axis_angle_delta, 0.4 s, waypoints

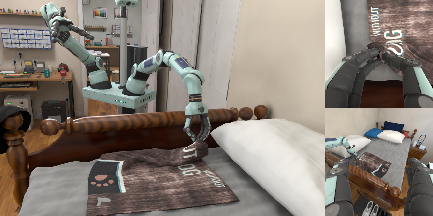R 710 242 1450, 30 87 -39, 94 -33 0, 152, tips 0 -92 177, 15 91 178, -15 91 178. L 554 871 1016, 19 25 -95, 70 -71 -4, 2, tips 0 20 175, 15 -9 176, -15 0 177. Camera 1598 1186 1526, -85 -42 -32, -46 89 5

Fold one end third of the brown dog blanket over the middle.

right position: 0.0 0.0 0.0; thumb: 0.0 0.0 0.0; index: 0.0 -0.1 0.0; middle: 0.0 0.0 0.0
left position: -5.6 -5.6 2.5; rotation: -0.79 0.61 0.00 13.5; gripper: 0.0; thumb: 0.0 -2.2 -1.0; index: 0.0 1.5 -0.7; middle: 0.0 1.9 -1.0
